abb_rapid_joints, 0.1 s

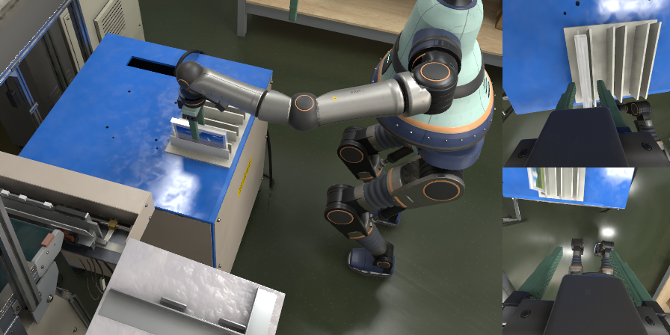R joints 118 -11 -74 52 -73 114 -109, 403 81 413, 0 0 -100, 0 -100 0, 80. L joints 80 29 -74 41 83 -89 10, 599 297 112, 0 -12 -99, 0 -99 12, 36. Torso joints 254. Camera 242 1138 1172, 14 -58 -81, -96 -28 4
T_ROB_R: MoveAbsJ [118.1,-11.3,-73.9,51.6,-73.1,114.2,-109.4], vmax, fine, tool0;
T_ROB_R: g_MoveTo 80.0;
T_ROB_L: MoveAbsJ [80.2,28.9,-74.2,40.7,83.0,-89.1,10.4], vmax, fine, tool0;
T_ROB_L: g_MoveTo 36.0;
Set_torso [253.6];

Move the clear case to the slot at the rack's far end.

T_ROB_L: MoveAbsJ [79.5,28.8,-74.2,40.6,82.8,-88.3,10.3], vmax, fine, tool0;
